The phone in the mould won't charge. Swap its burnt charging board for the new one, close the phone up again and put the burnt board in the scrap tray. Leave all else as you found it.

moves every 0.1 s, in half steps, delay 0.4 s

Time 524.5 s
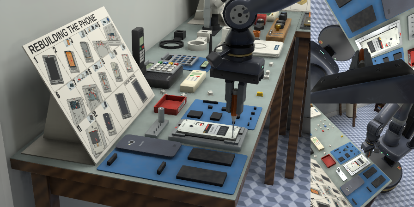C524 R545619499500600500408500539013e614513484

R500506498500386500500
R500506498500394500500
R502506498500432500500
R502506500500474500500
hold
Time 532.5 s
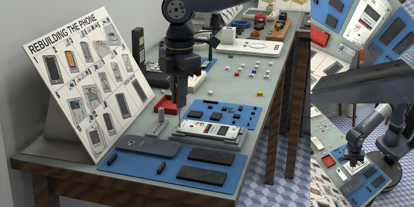C524 R514618509500600500542500409013e589525491

hold
R502500500
R502506500
R504512499500494500500
R504508499500454500500
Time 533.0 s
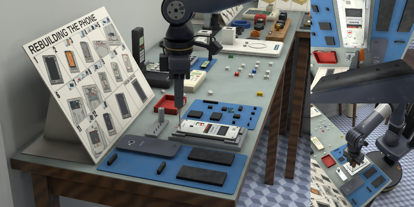C524 R514618510500600500496500400013e589525491

R504506499500412500500
R504506499500392500500
R504506499500388500500
R504506499500388500500
R504506499502388500500
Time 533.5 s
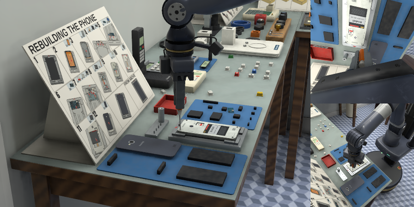C524 R514619509500600500520500402013e589525491

R502506502502388500500
R502508502500386498500
R502508502500388500500
R502506502500386500500
R502506502500388500500
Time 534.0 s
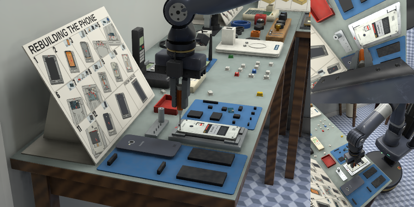C524 R514619509499600500594501467013e589524491

R503506504500388500500
R503506504500386502500
R503506504500386502500
R503506504500388500500
R501506504500388500500
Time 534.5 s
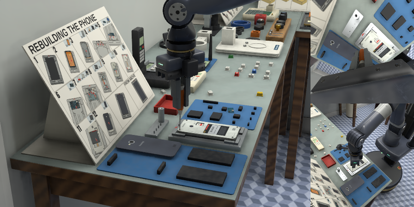C524 R515619509500600500576500565013e589525491

R501506504500388500500
R501506504502388500500
R500506502502388500500
R500506502500388500500
R500506502500388500500
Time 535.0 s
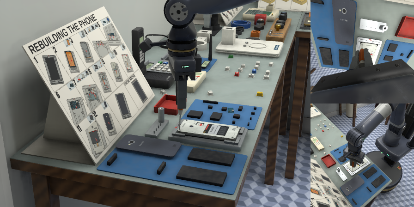C524 R515619510500600500481500598013e589524491

R500506502500386500500
R500506502500388500500
R500506502500388500500
R500506500500386500500
R500506500502388500500
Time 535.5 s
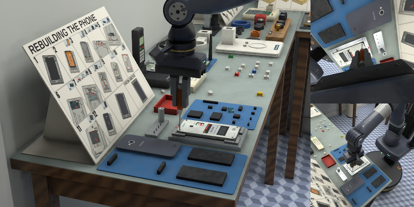C524 R515619510500600500406500533013e589525491

R500504500502388500500
R500504500500394500500
R500506500500434500500
R502504500500476500500
hold
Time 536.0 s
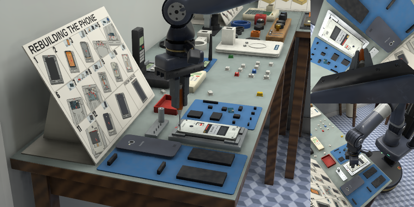C524 R514619510500600500424500435013e589525491

hold
R502498502
R502494502500508500500
R503492504500546500500
R503494504500588500500
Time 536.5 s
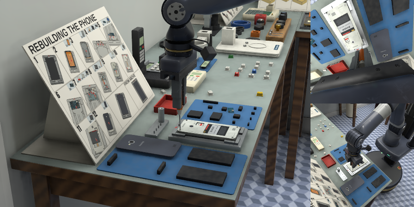C524 R514619510500600500455500410013e588525491

R503498504500606500500
R502498502500610500500
R504498501500612500500
R506498501500610500500
R504500499500610500500
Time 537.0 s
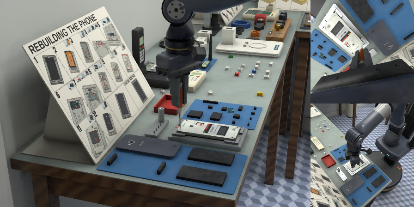C524 R514618510500600500421500438013e589525491

R504500499500610500500
R504500499500612500500
R504500499500612500500
R504500497500610500500
R504498497500612500500
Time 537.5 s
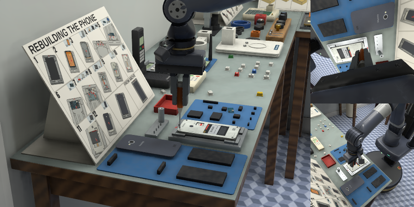C524 R515618510500600500407500537013e589524491

R502498498500612500500
R502498498500610500500
R500498498500610500500
R500498498500610502500
R500498498500612502500
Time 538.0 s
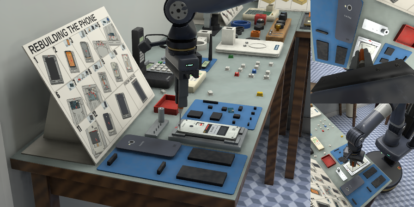C524 R515618510500600500486500599013e590524491

R502498498498612500500
R500498498498610500500
R500500500500612500500
R500500500500610500500
R498498500500610500500
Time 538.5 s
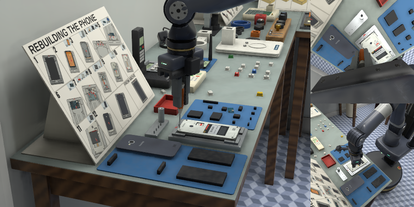C524 R515618509500600500578500562013e590524491

R498498502500612500500
R500500502500612500500
R500500502500610500500
R500498502500610500500
R500498502500612500500
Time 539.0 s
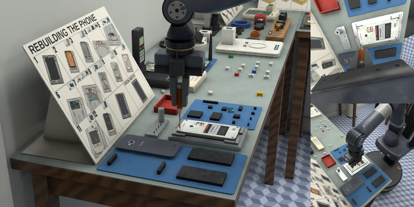C524 R514618509500600500593500463013e589525491

R500500502500602502500
R502504502500566500500
R502508502500516500500
R502506500500458500500
R502504500500412500500
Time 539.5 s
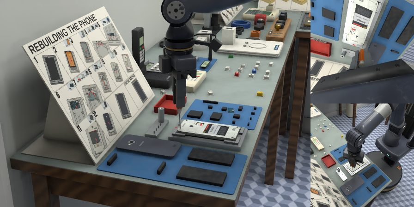C524 R514618510500600500516500401013e589525491

R502504500500392500500
R502504500500388500500
R504504499500386502500
R504504499500386502500
R504504499502386500500
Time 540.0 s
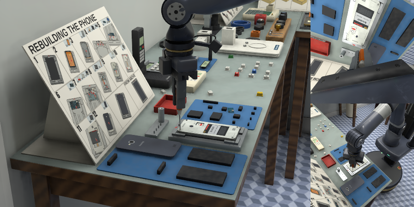C524 R514619509500600500539499408013e588525491

R504504499502386500500
R504504501500386500500
R504504501500386500500
R505504503500388500500
R505504503500386500500
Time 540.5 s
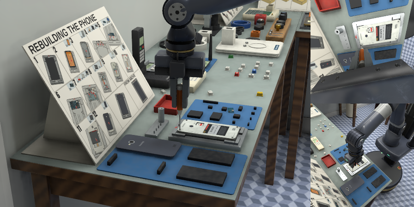C524 R514619509500600500599500487013e589525491

R503504504500386500500
R503504504502386500500
R503504504502388500500
R501504504502388500500
R501504504500386500500
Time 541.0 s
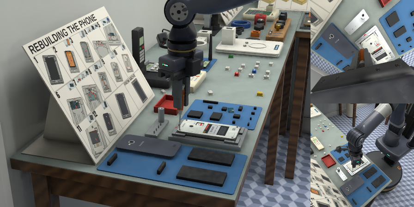C524 R515619509499600500560501580013e589524491

R501504504500386500500
R501504504502388500500
R501504504502386500500
R501504504500386500500
R500504502500386500500
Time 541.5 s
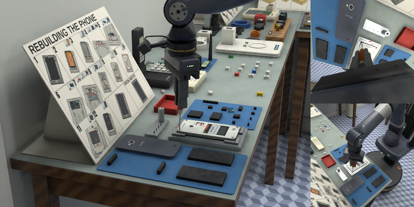C524 R515619510500600499461500592013e589524491

R500504502502386500500
R498504500502386500500
R498504500500388500500
R500504500500386500500
R500504500500386502500
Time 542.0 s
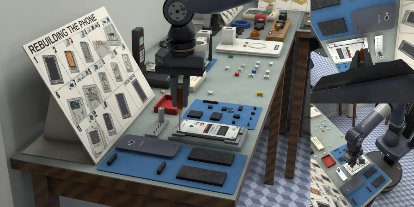C524 R515619510500600500401500512013e589525492

R500504500500394502500
R500504500500434500500
R502504500500474500500
hold
hold
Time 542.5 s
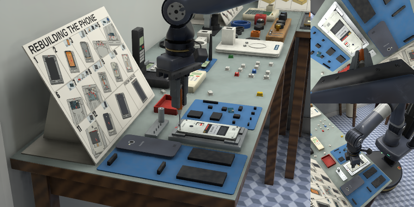C524 R514619510500600500439500421013e588525491

R500500502
R500494502500508500500
R502494502500546500500
R504496501500586500500
R504500501500606500500
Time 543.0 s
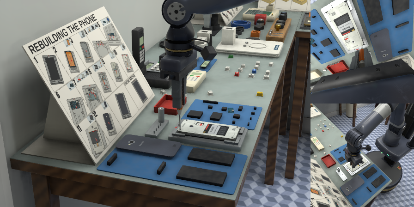C524 R514619510500600500456500410013e588525491

R504498501500612500500
R504498501500612500500
R504498501500610500500
R506500501500612500500
R506498499500612500500
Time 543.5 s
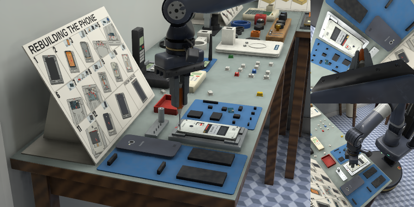C524 R514618510500600500410500456013e589525491

R504498499500610500500
R504498499500610500500
R504500497500610500500
R502500498498610500500
R502500498498610500500
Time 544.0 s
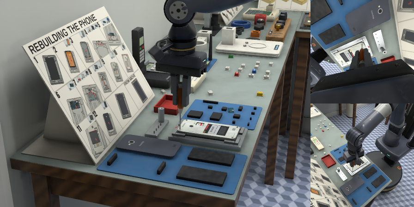C524 R515618510500600500417500556013e590524491

R502498498500612500500
R502498498500612500500
R500498498500610500500
R500498498500610500500
R500498498500612500500
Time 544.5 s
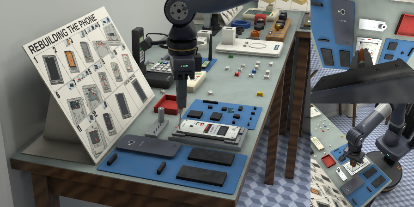C524 R515619510500600500507500600013e590524491

R500498498500610500500
R498498498500610502500
R498498500500612502500
R500498502498610500500
R500498502498610500500
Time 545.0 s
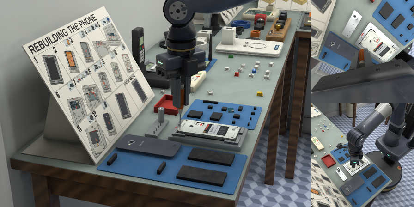C524 R515618509500600500589500545013e589524491

R500498502500610500500
R500498502500612500500
R500500502500612500500
R500500502500612500500
R501500504500604500500
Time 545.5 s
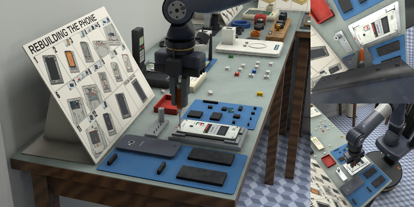C524 R514618509500600500584500445013e589525491

R501504504500566500500
R502508502500514500500
R502508498500456500500
R502506498500412500500
R504504497500392500500
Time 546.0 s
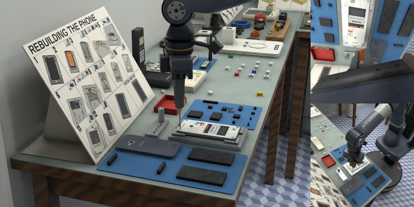C524 R514618510500600500500500400013e589525491

R504504497500388500500
R505504497500386500500
R505504497500386500500
R506504499500386500500
R506504499500386498500
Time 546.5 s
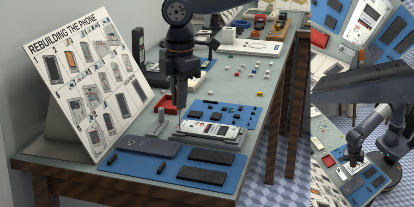C524 R514619509500600500557500418013e588525491

R504504501500386498500
R504504501500386500500
R506504501502386500500
R504504501502386500500
R505504503502386500500
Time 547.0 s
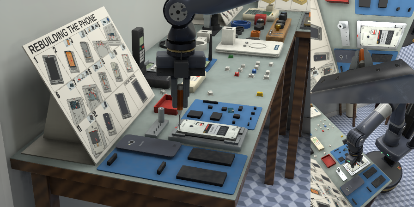C524 R514619509500600500600500508013e589524491

R505504503500386498500
R503504505500386500500
R503504505500386500500
R503504504502386500500
R501504504502388500500
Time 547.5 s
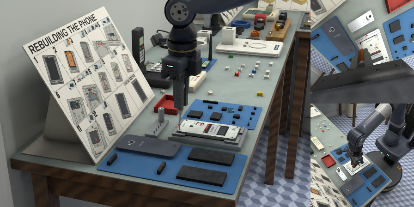C524 R515619509499600500543500590013e590524491

R501504504502386500500
R499504504502388500500
R499504504502386500500
R498504502500386500500
R498504502500388502500
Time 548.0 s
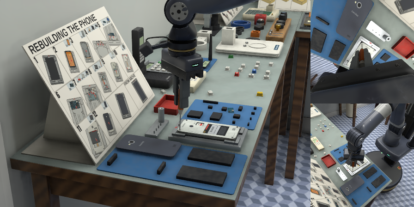C524 R515619510500600500443500582013e590524491

R498504500500386502500
R498504500500386500500
R498504500500386500500
R500504498500386502500
R500504498500394502500
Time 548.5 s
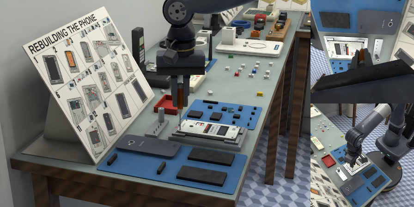C524 R515619511500600500400500492013e589525492

R500504498500432500500
R500504500500476500500
hold
hold
R502498500
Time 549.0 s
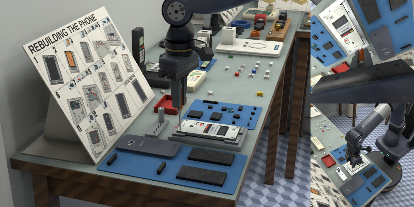C524 R514619510500600500451500413013e588525491

R502494502500506502500
R502494502500544500500
R504496501500586500500
R504498501500606500500
R502498502500612500500
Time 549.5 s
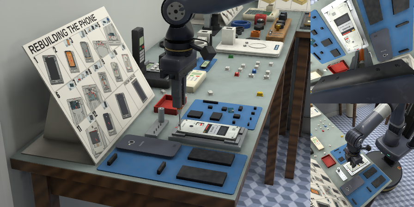C524 R514619510500600500454500411013e588525491

R502500502500610500500
R504500501500610500500
R506498501500612500500
R506498501500612500500
R504498499500610500500
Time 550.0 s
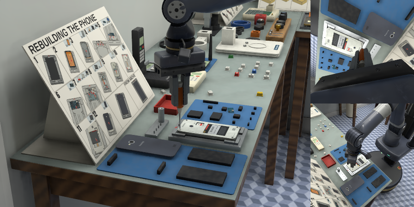C524 R514618510500600500403500475013e589525491

R504498499500610500500
R504498497500612500500
R504498497500610502500
R502498498500612502500
R502500498498610500500
